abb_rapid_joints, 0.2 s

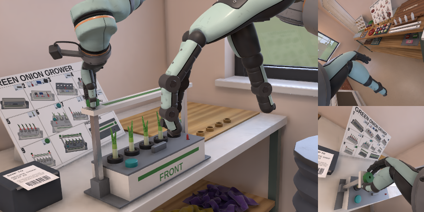R joints 98 73 -107 97 -138 117 -78, 462 -411 235, 0 0 -100, -16 -99 0, 34, tips 13 16 104, 20 63 106, 5 62 105. L joints 71 48 -43 119 104 -131 119, 457 115 334, 0 0 -100, -100 0 0, 81, tips 13 10 103, 18 -89 104, 3 -90 105. Torso joints 358. Base. Camera 628 387 421, -37 -90 -25, -92 39 -5
T_ROB_R: MoveAbsJ [97.8,72.8,-107.2,97.4,-137.8,116.6,-78.4], vmax, fine, tool0;
T_ROB_R: g_MoveTo 33.9;
T_ROB_R: Set_thumb [12.6,16.0,104.4];
T_ROB_R: Set_index [20.4,62.6,105.6];
T_ROB_R: Set_middle [5.1,62.4,105.1];
T_ROB_L: MoveAbsJ [71.4,47.9,-43.0,119.3,103.6,-131.3,118.9], vmax, fine, tool0;
T_ROB_L: g_MoveTo 80.6;
T_ROB_L: Set_thumb [12.7,10.3,103.3];
T_ROB_L: Set_index [17.8,-89.0,104.3];
T_ROB_L: Set_middle [3.5,-89.5,105.2];
Set_torso [357.8];
Set_base [0.0,0.0,0.0];

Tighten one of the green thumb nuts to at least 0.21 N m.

T_ROB_R: MoveAbsJ [98.0,80.1,-107.4,108.1,-142.8,102.7,-87.8], vmax, fine, tool0;
T_ROB_R: g_MoveTo 33.6;
T_ROB_R: Set_thumb [12.5,16.4,104.4];
T_ROB_R: Set_index [20.4,63.4,105.5];
T_ROB_R: Set_middle [5.1,62.5,105.0];
T_ROB_L: MoveAbsJ [71.4,47.9,-43.0,119.3,103.6,-131.3,119.0], vmax, fine, tool0;
Set_base [-0.1,0.2,0.0];
